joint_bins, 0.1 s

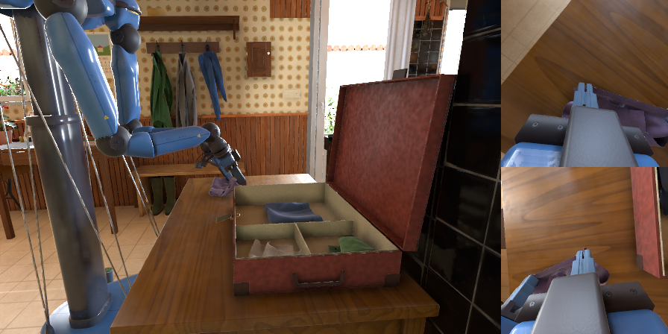R joints -33 6 90 -7 -65 31, 521 38 75, 49 18 -85, 9 -98 -16, 2. L joints -13 -10 102 -19 -68 45, 466 193 46, 46 20 -86, 46 -89 4, 3. Torso joints 705. Base. Camera 505 -1019 388, 5 97 -24, 100 -6 -2

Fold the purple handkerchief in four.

127 129 132 126 124 130 2 135 128 136 137 127 112 14 128 128 128 128
